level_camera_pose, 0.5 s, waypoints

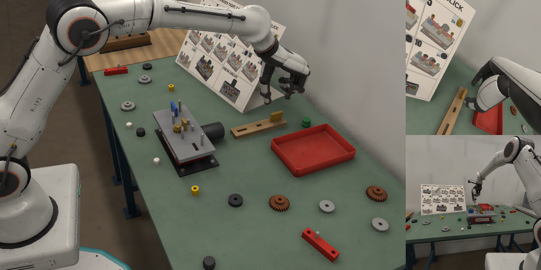R 227 645 968, -2 100 0, 92 2 40, 28, tips 22 32 177, 22 101 178, 9 62 105, -14 57 94, -30 55 84. Base. Camera 755, 0 64 77, 100 0 0
R557661492498600500592502540028t500500500i500500500m500500500r500500500l500500500 B500500500

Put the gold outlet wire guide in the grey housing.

R558676493500600500592500539029
